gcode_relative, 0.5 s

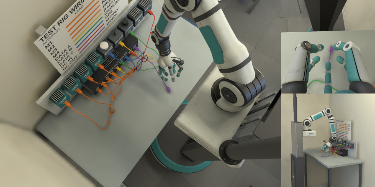R 319 -51 962, -55 20 -81, 74 58 -36, 52, tips 0 -34 147, 33 -11 147, 20 28 147, -20 28 146, -32 -10 146. Base. Camera 192 420 2126, 16 -24 -96, -79 -61 2

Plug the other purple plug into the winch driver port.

G91 G1 X-9.5 Y18.2 Z-30.9 A15.2 B5.5 C13.3 S52.0
